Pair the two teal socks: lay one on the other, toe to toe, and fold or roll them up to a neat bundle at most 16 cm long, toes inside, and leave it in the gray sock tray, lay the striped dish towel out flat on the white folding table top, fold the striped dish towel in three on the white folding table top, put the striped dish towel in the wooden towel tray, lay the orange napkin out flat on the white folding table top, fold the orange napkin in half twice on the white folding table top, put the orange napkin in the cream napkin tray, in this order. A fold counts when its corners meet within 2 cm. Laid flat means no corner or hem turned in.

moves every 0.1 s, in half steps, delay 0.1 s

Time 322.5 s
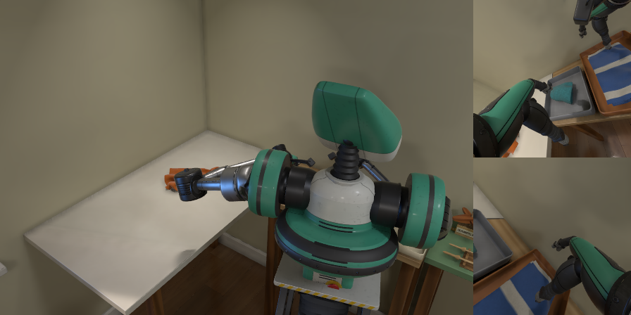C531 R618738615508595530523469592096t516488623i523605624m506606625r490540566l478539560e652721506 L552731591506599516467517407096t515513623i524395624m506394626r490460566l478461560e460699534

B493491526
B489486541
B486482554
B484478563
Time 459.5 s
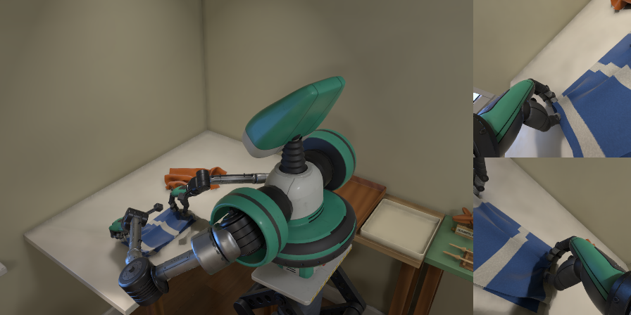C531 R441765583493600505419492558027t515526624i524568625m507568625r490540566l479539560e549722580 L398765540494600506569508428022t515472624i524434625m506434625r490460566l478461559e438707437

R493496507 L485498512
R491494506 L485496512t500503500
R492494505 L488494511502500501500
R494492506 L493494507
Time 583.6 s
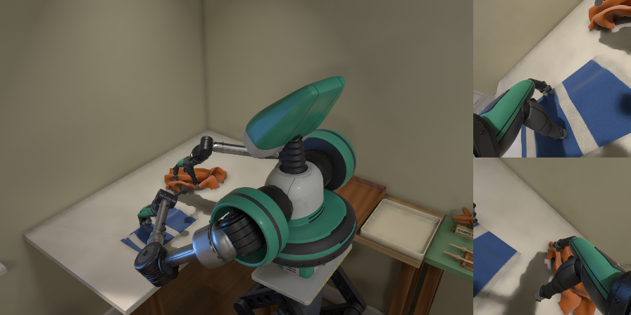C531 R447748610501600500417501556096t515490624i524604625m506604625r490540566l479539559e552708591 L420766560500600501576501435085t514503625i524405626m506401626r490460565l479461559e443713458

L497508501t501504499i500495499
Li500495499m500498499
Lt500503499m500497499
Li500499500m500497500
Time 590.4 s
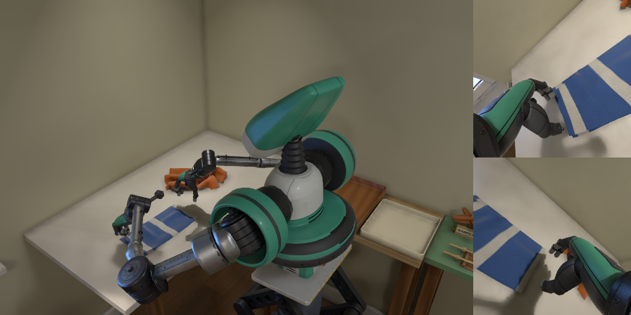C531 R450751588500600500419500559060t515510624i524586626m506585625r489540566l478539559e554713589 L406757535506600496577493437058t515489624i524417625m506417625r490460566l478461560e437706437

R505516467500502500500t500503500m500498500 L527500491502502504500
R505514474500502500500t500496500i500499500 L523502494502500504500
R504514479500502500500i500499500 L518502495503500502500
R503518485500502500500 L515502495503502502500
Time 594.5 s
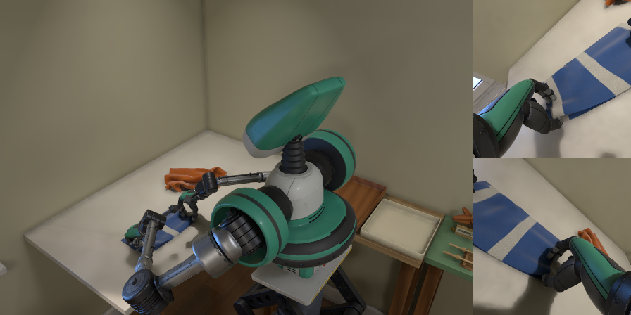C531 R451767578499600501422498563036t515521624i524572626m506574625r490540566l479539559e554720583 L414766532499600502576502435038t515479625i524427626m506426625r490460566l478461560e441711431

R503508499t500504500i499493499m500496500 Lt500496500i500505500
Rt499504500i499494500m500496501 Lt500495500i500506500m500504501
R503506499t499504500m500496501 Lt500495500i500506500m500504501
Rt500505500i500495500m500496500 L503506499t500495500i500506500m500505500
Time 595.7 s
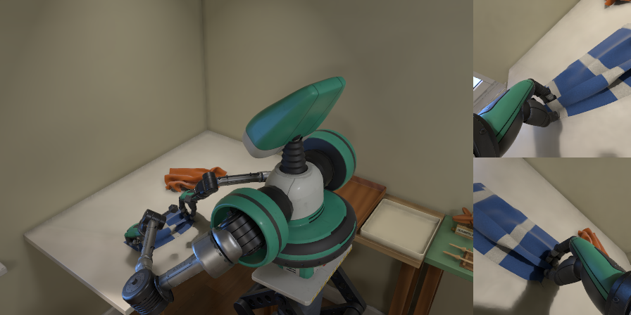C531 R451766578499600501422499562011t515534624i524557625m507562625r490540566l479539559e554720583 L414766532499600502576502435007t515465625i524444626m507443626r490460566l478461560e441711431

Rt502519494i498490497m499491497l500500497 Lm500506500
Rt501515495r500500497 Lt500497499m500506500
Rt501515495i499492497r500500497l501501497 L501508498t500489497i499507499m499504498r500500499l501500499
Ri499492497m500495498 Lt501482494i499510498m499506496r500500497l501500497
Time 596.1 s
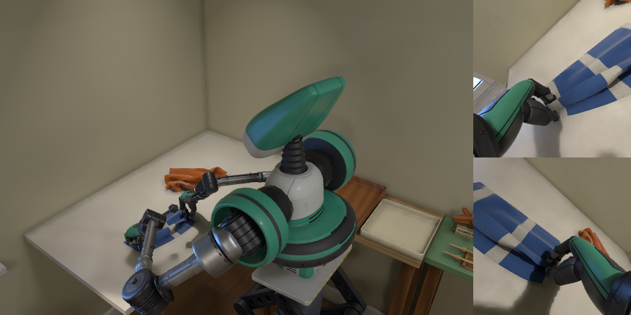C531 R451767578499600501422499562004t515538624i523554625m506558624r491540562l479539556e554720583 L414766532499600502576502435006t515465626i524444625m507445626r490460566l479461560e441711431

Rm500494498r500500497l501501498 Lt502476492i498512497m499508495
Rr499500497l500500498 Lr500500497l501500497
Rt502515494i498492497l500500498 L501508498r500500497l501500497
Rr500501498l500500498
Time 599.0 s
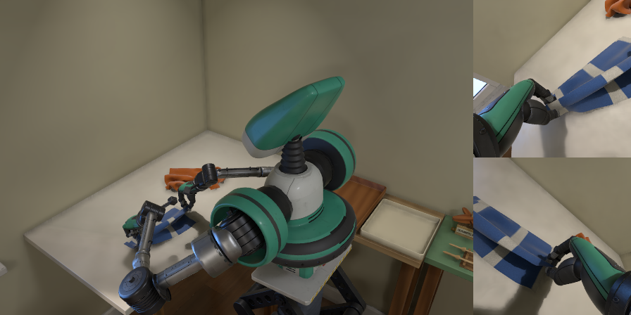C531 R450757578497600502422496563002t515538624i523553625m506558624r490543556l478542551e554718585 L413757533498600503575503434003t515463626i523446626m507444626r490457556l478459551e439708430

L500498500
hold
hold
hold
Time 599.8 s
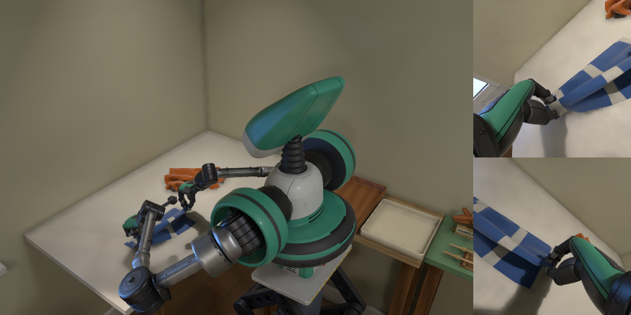C531 R450756578497600502422496563002t515538624i523553625m506558624r490543556l478542551e554718585 L413757533498600503575503434003t515463626i523446626m507444626r490457556l478459551e439708430

hold
hold
hold
hold
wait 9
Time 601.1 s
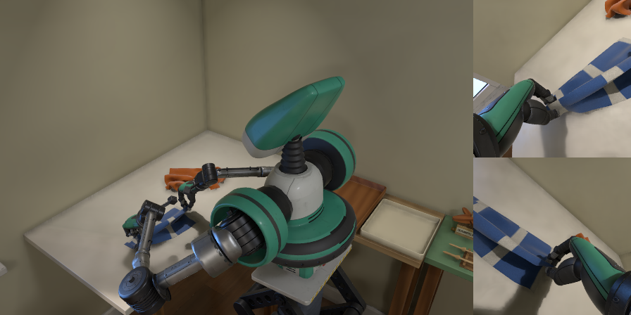C531 R450756578497600502422496563002t515538624i523553625m506558624r490543556l478542551e554718585 L413757533498600503575503434003t515463626i523446626m507444626r490457556l478459551e439708430

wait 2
R504502498 L502502497
R507504493 L505506496
R512508489502500501500 L507508493
R513510487 L507510493501498503500
R511512486 L507512493
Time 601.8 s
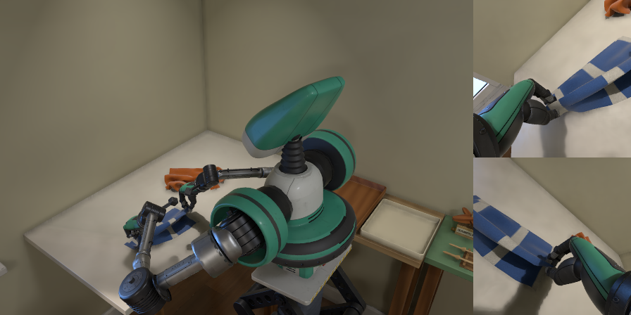C531 R452758577497600503422496562002t515538624i523553625m506558624r490543556l478542551e556719585 L414758532498600503575504434003t515463626i523446626m507444626r490457556l478459551e440709429

R511514486 L506514494500500500500
R512516489 L505514496
R511516490 L505514496
R508516491 L502512497
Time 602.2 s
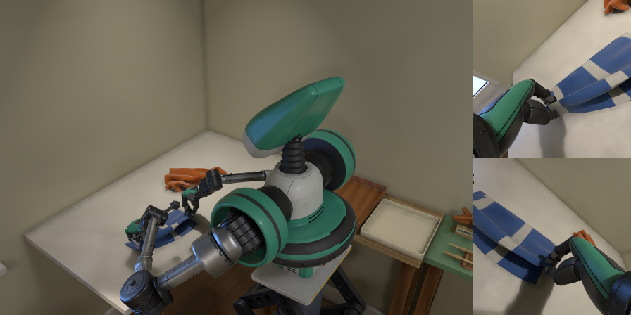C531 R454760574497600503422496562002t515538624i523553625m506558624r490543556l478542551e557720584 L415761531497600503576504435003t515463626i523446626m507444626r490457556l478459551e440709428

R507514493 L502510497
R504512493 L501510498
R502508497 L501508498
R501504498
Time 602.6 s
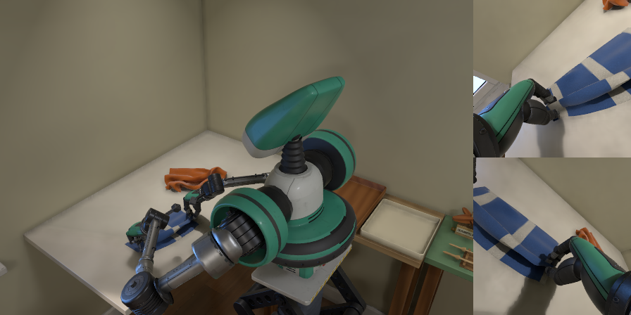C531 R456764573497600503422496562002t515538624i523553625m506558624r490543556l478542551e558722583 L416763530497600503576504435003t515463626i523446626m507444626r490457556l478459551e441710428

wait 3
Rt501513496i499494498m500496498l500500501
Rt500502499i500503500m500502500r500498504
Rt500490501i500513501m500510501r501496506l501498505
Rt500486501i500516500m500512501r500498505l501497508
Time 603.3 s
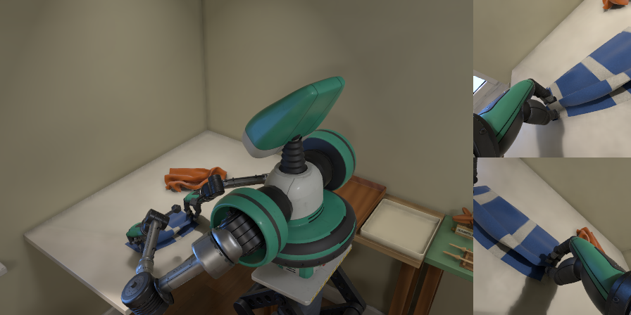C531 R456764573497600503422496562004t515538624i524555625m506559624r490542558l478542551e559722583 L416764530497600503576504435003t515463626i523446626m507444626r490457556l478459551e441710428

Rt500485501i500514500m500510501
Rt500492500i500506500r500500502
Rm500501500r500500502
Rr500500502l500500501
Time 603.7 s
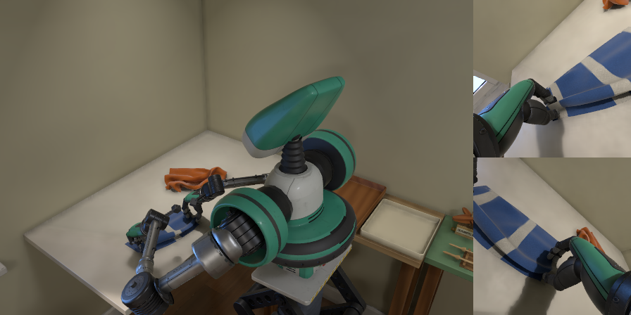C531 R456764573497600503422496562032t515523624i524570625m506570625r490540563l479539559e559722583 L416764530497600503576504435003t515463626i523446626m507444626r490457556l478459551e441710428

Rr500500502
Rr500500502
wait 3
R505494496502502501500t500495500i500506500m500506500
R509486494t500489500i500511500m500511500e503494507
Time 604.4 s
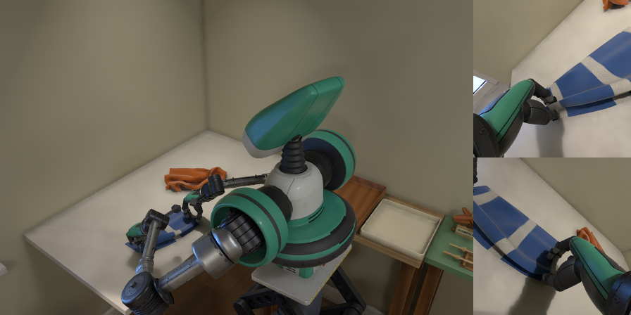C531 R456764573497600503422495563032t515523624i523570626m506570625r490540566l478539560e559722583 L416764530497600503576504435003t515463626i523446626m507444626r490457556l478459551e441710428

R508480495502500501500t500488500i500512500m500512500
R503476499m500508500
R494476501502500501500
R490480505
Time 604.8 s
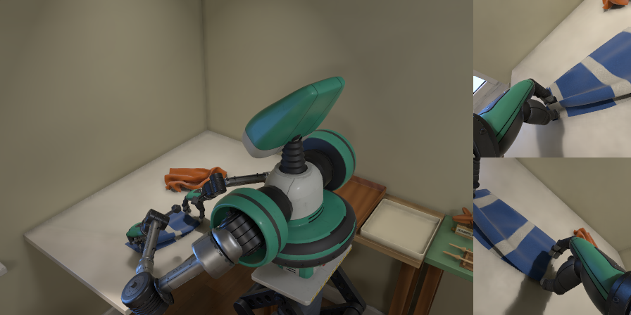C531 R457760572496600504423494563056t515511624i524583626m506583625r490540566l478539560e559720584 L416764530497600503576504435003t515463626i523446626m507444626r490457556l478459551e441710428

R487486508502500501500
R488490507
R492494505
hold
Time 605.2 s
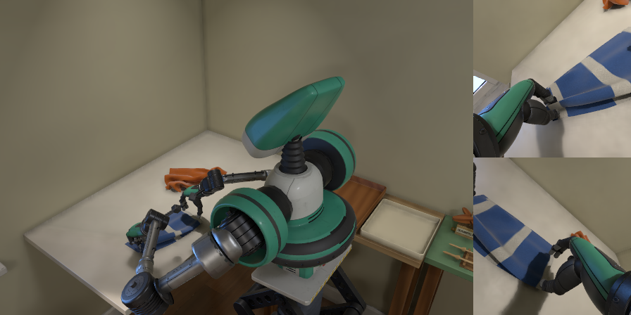C531 R455757573495600505423493563058t515511624i524583626m506583625r490540566l478539560e557720585 L416764530497600503576504435003t515463626i523446626m507444626r490457556l478459551e441710428

R500498500
hold
hold
hold
R510510495
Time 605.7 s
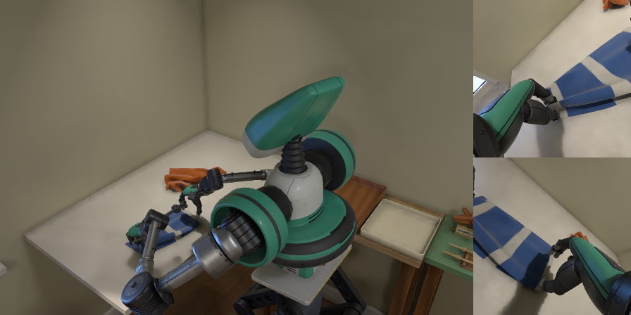C531 R454757573495600505423493563058t515511624i524583626m506583625r490540566l478539560e557720585 L416764530497600503576504435003t515463626i523446626m507444626r490457556l478459551e441710428

R518520490498502499500
R517524489
R512526493
R504528498497500501500
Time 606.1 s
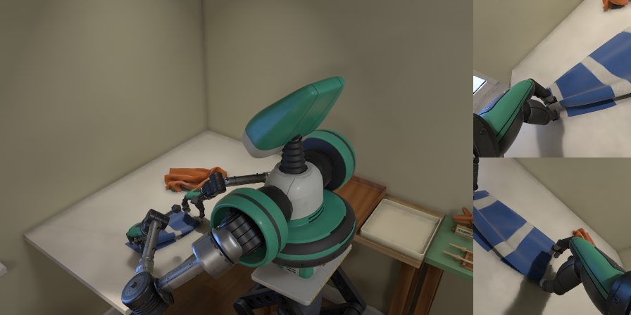C531 R458762572495600505423494564058t515511624i524583626m506583625r490540566l478539560e559721584 L416764530497600503576504435003t515463626i523446626m507444626r490457556l478459551e441710428

R500528500
R500518500500500500500
hold
hold
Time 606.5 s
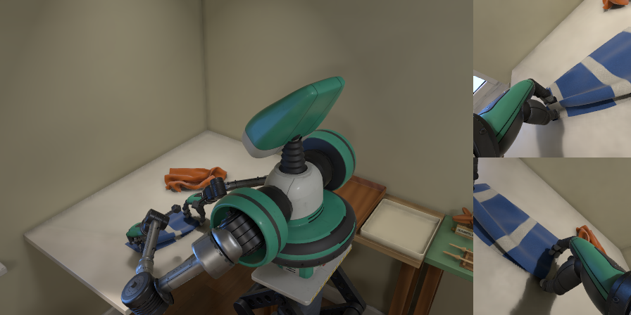C531 R457766572495600504423494564058t515511624i524583626m506583625r490540566l478539560e560722583 L416764530497600503576504435003t515463626i523446626m507444626r490457556l478459551e441710428

hold
R501500498
R500502500
R500506500
R500506500
R500506500
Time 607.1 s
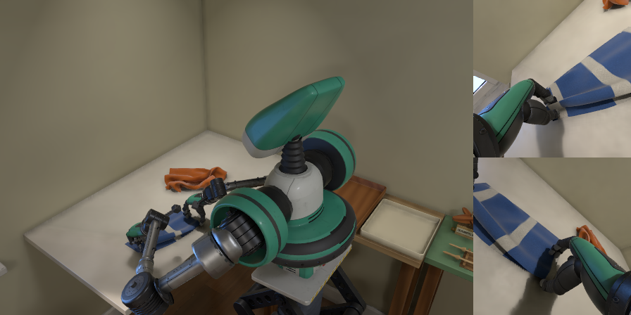C531 R457766572495600504423494564058t515510624i524583626m506583625r490540566l478539560e560722583 L416764530497600503576504435003t515463626i523446626m507444626r490457556l478459551e441710428

hold
hold
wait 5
Rt500506500i500495500m500495500
hold
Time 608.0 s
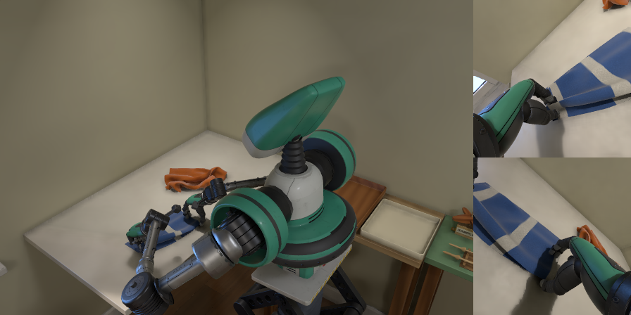C531 R457767572495600504423494564058t515510624i524583626m506583625r490540566l478539560e560722583 L416764530497600503576504435003t515463626i523446626m507444626r490457556l478459551e441710428

Rm500495500
Ri500495500m500495500 L499500502
Rt500505500i500495500m500495500
Ri500495500m500495500
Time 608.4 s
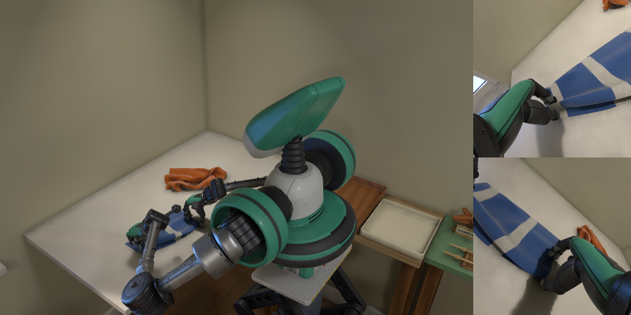C531 R457767571495600504423494564051t515512624i524578626m506578625r490540566l478539560e560723583 L416764530497600503576504435003t515463626i523446626m507444626r490457556l478459551e441710428

Rt500505500i500494500m500495500
Rt500505500i500494500m500495500
Rt500505500i500494500m500495500
Rt500506500i500494500m500495500
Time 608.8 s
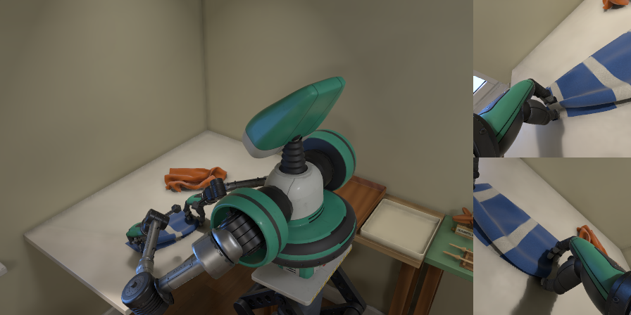C531 R457767571495600504423494564043t515514624i524570626m506572625r490540566l478539560e560723583 L416764530497600503576504435003t515463626i523446626m507444626r490457556l478459551e441710428

Ri500494500m500495500
Rt500506500i500494500m500495500
Rt500506500i500493500m500495500
Rt500506500i500493500m500495500
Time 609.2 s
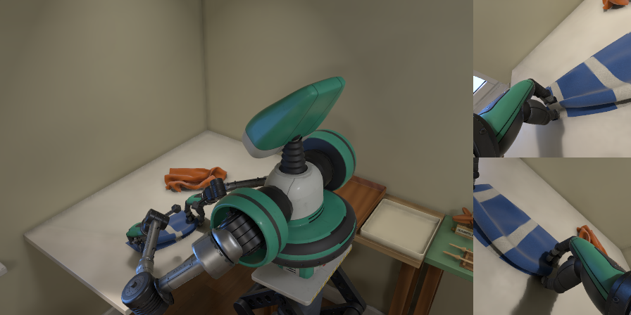C531 R457766572495600504423494564033t515517624i524564626m506567625r490540566l478539560e560723583 L416764530497600503576504435003t515463626i523446626m507444626r490457556l478459551e441710428

Rt500507500i500493499m500495500
Rt500507500i500492499m500495500
Rt500507500i500492499m500495500
R503508499t500507500m500495500
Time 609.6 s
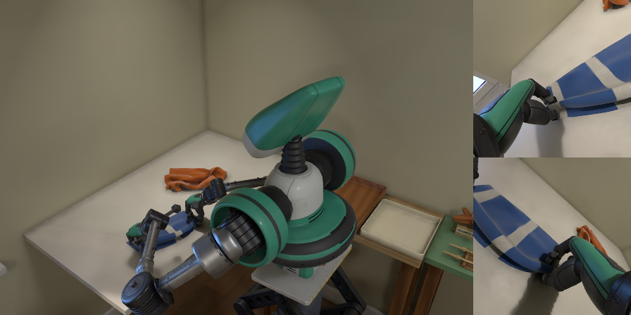C531 R457766572495600504423494564022t515522625i524557626m506561625r490540566l478539560e560723583 L416764530497600503576504435003t515463626i523446626m507444626r490457556l478459551e441710428

Rt500508499i500493499m500495500
R503506499t500509499i499493499m500495500
Rt500510499m500494500
Rt500503500m500494500
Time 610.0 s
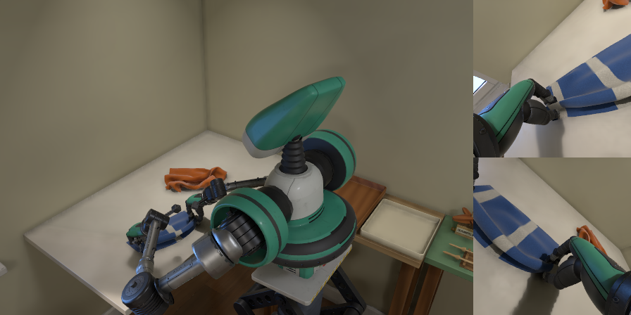C531 R457766572495600504423493564012t515527625i525551626m507556626r490540566l478539560e560723583 L416764530497600503576504435003t515463626i523446626m507444626r490457556l478459551e441710428

Rt500507498m500498499
Rt500515496i498494498m499495497r500500499l500501498
Rt501522494i497491497m499492496r500500497l501500497
Rt501522494i497490496m499491496l501501497
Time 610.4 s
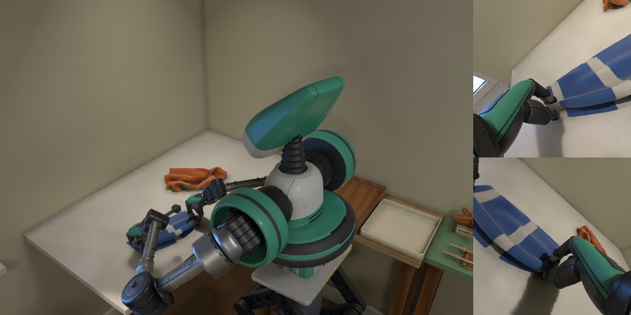C531 R457766571495600504423493564008t516529625i524549625m507553625r490540566l478539559e560723583 L416764530497600503576504435003t515463626i523446626m507444626r490457556l478459551e441710428

Rr500500497l501501497
Rr500500497
Rt501520493m499492496l500500498
Rr500500497l500500498
Rm499492496l500500498
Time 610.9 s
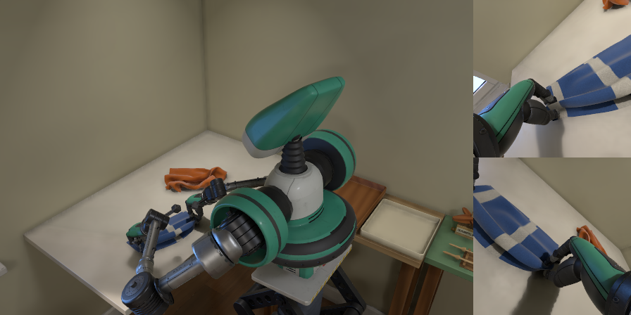C531 R457766572495600504423493564004t516531625i525548625m506552625r490540560l479540554e560723583 L416764530497600503576504435003t515463626i523446626m507444626r490457556l478459551e441710428

Rr500501497l500501498
R502506501l500501498 L500498500
R501496503r500501498 L498492503
R498484506r500501499l500501498 L496482507502500501500
R493470510502502501500r500501499 L495472511502500504500
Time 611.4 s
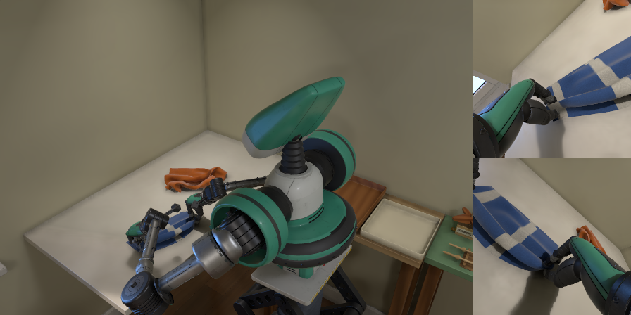C531 R457766572495600504423494564003t516531625i525548625m506551625r490541557l478541552e560722583 L415762531497600503576504435003t515463626i523446626m507444626r490457556l478459551e441710428

R487460513503502502500 L492466512502500504500
R483458515503500502500r499501499 L490464512502500504500e491486506
R482460517503498502500 L486464515504502505500
R478462519502498504500r500501499 L483466515505502503500
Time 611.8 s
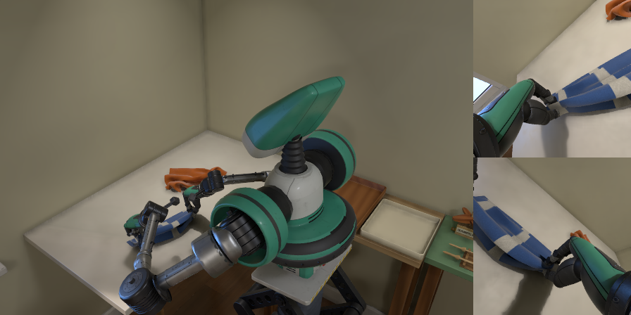C531 R454757575494600506424491564003t516531625i525548625m506551625r490542556l478542551e558721584 L413755534494600505575508435003t515463626i523446626m507444626r490457556l478459551e439709429

R474464521502500504500 L480466516505502503500
R474464521502500504500r500501500 L479464515504502505500
R475466520502498504500 L481464514504502505500
R478464519504498505500 L485462512504500505500
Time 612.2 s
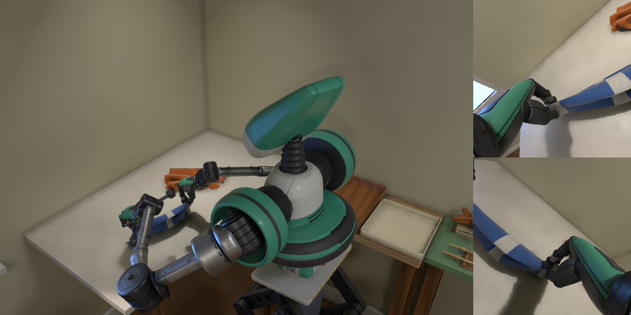C531 R449750579491599507423489563003t516531625i525548625m506551625r490543556l478542550e554718585 L409748537491599508574512434003t515463626i523445626m507444626r490457556l478459551e438706431

R479462517504498505500 L489462510
R480462516504498505500 L489460510502500504500
R481462514e485482509 L489460510505500503500
R481458514502500504500 L491460506505500503500
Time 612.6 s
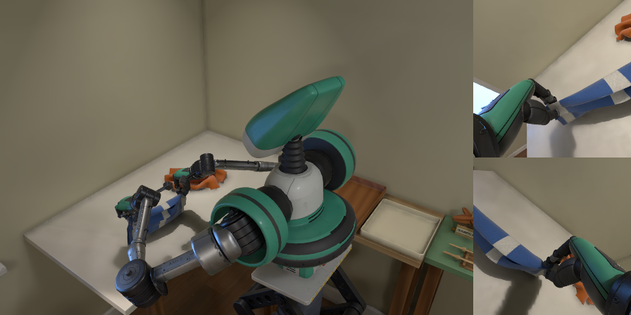C531 R444742583488599510423484562003t516532625i525548625m506551625r490543556l478542550e551716586 L406740539488599511574516434003t515463626i523445626m507444626r490457556l478459551e437705433

R482458512504498505500 L492458505502500504500
R485462512 L492460505502500504500
R488464511503500502500 L494464506
R490472508503500502500 L496472502503500502500
